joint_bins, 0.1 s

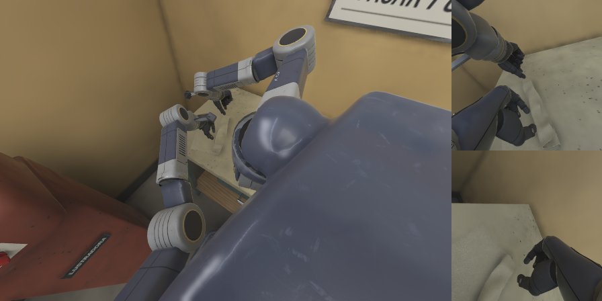R joints 73 98 -117 87 59 -77 85, 405 -560 948, -31 -13 -94, 40 -92 -1, 12, tips 15 28 125, 15 66 125, 6 43 74, -10 40 66, -21 39 59. L joints -66 67 33 32 -3 -63 -18, 363 -399 949, -27 -14 -95, -40 92 -2, 12, tips 15 -27 124, 15 -66 125, 6 -44 74, -10 -40 66, -21 -39 60. Torso joints 614. Camera 72 -64 1463, 31 -47 -83, -84 -55 0

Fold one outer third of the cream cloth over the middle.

134 128 131 132 127 133 129 31 128 128 128 128 128 128 128 128 128 128 128 128 128 128 128 127 128 124 129 123 128 130 32 128 128 128 128 128 128 128 128 128 128 128 128 128 128 128 128
